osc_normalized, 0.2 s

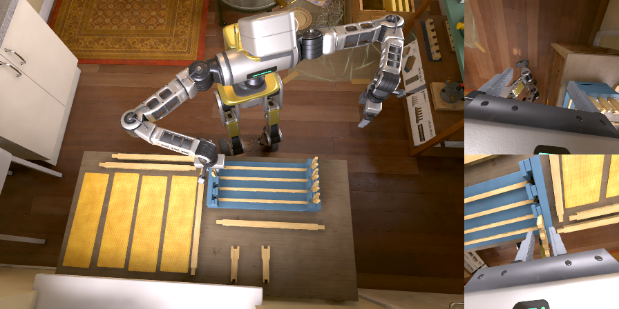R 350 -282 181, -1 0 -100, -34 -94 0, 30. L 328 360 251, 0 0 -100, 87 -50 0, 110. Base. Camera 701 -254 1293, -33 6 -94, 29 96 -5

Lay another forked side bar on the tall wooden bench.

[0.005, -0.002, -0.148, 0.000, 0.000, 0.000, 0.45, 0.000, 0.000, 0.000, 0.000, 0.000, 0.000, -1.00, 0.000, 0.000, 0.000]
